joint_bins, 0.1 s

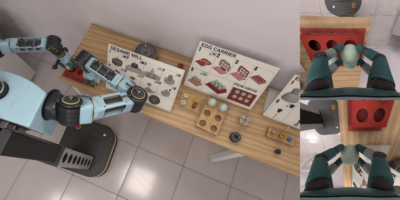R joints 48 50 -70 131 62 -96 78, 333 -144 137, 0 0 -100, 100 -6 0, 24, tips 19 -20 131, 19 20 131, -19 22 131, -19 -23 131. L joints 51 28 -76 106 55 -94 -22, 390 58 86, 0 1 -100, 7 100 1, 25, tips 19 21 131, 19 -21 131, -19 -22 131, -19 22 130. Torso joints 823. Base. Camera -54 -584 1235, 31 10 -95, 30 -95 0

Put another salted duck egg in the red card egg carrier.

128 127 128 128 128 128 129 21 128 128 128 128 128 128 128 128 128 128 128 128 127 128 127 127 127 130 127 23 128 128 128 128 128 128 128 128 128 128 128 128 128 128 128 128
